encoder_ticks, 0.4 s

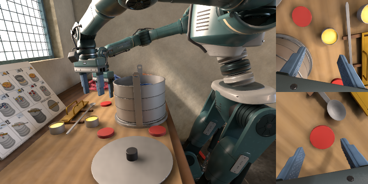R joints 79 20 -95 66 -96 77 -12, 556 -114 72, 0 0 -100, 86 -51 0, 72. L joints 94 23 -106 77 98 -78 -62, 535 109 154, -1 0 -100, 91 -42 -1, 64. Torso joints 431. Base. Camera 333 678 306, 6 -96 -28, -100 -5 -6
2947,2275,963,2801,954,2929,1913,72,3123,2306,847,2920,3160,1163,1342,64,431,0,0,2048

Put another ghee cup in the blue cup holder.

2948,2274,959,2800,958,2926,1913,72,3039,2253,821,2796,3131,1232,1211,64,431,0,0,2048
